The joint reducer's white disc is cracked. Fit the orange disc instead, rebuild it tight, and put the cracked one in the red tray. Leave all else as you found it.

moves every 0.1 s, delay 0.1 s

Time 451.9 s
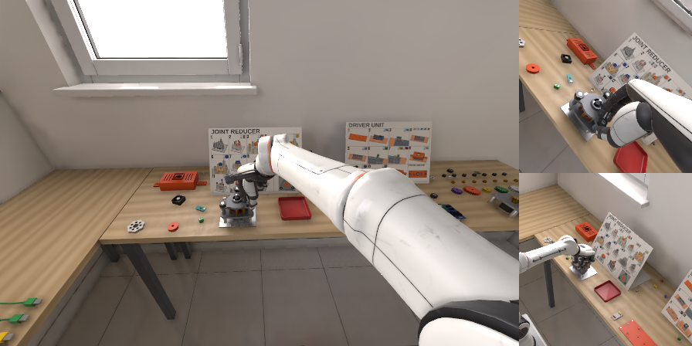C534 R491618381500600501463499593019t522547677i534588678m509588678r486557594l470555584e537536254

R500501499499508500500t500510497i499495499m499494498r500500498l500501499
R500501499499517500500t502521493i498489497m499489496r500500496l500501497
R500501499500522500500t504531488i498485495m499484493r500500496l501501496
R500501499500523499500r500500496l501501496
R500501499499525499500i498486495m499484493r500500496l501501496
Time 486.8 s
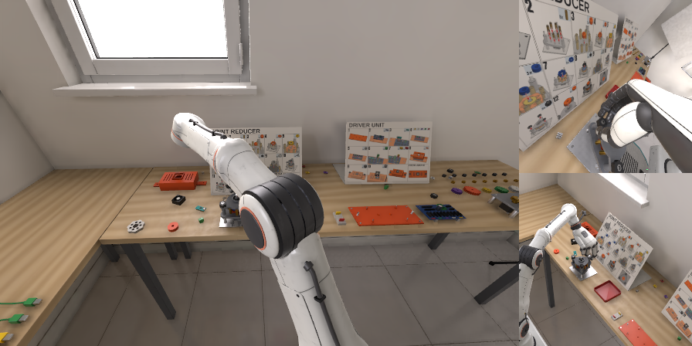C534 R478617402500600500596500528018t521547676i535588678m508585677r486558581l469558573e506552303

Ri499506500m501511501r500499505l501498508
Rt501495500i499502500m500506501r500499509
Rm500501500r500500507
R501498499500488500500l500500502
R501498498500471500500m500499500r500500503l500500502
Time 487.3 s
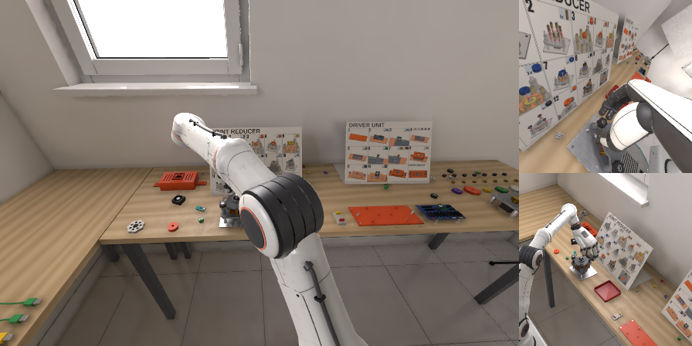C534 R478618402500600500596500528035t521539676i534594678m509595678r486557590l470556581e506552303

R501497497501461501500l500500502
R501497498501457501500
R502497498501459501500t497500500l501499501
R503497497502472501500t492501500l501499501
R504498496502489501500t487500500
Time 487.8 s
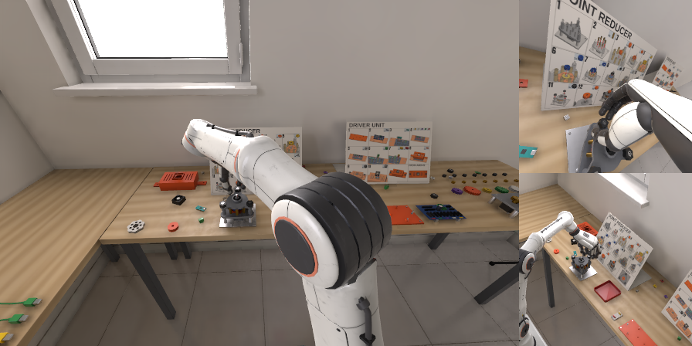C534 R478618402500600499556501583034t531539677i534594678m509595678r486557593l469556584e519541286

R503499497
Rt496499500
Rt500502500i500499500m500498500
Rt502505500i500496500m500495500
Rt503506500m500495500
